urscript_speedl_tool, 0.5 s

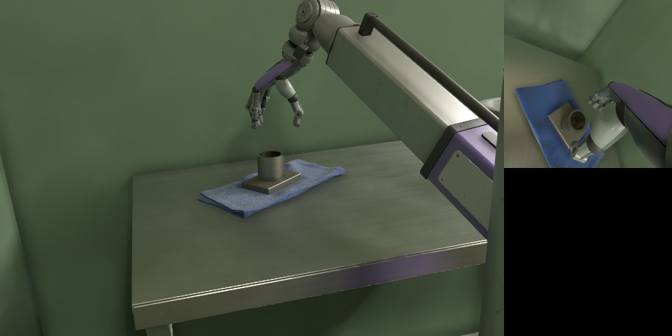R 35 232 1008, 9 100 1, -93 8 37, 77, tips 15 1 122, 21 93 122, 4 94 123, -13 95 120, -28 93 103. Camera 388, -2 31 95, 100 6 0

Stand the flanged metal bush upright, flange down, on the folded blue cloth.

speedl(in_tool([0.000, -0.001, -0.002, 0.00, 0.00, 0.00]), a=5)
rq_move(42)
set_thumb([0.000, 0.000, 0.000])
set_index([0.000, 0.000, 0.000])
set_middle([0.000, 0.000, 0.000])
set_ring([0.000, 0.000, 0.000])
set_little([0.000, 0.000, 0.000])
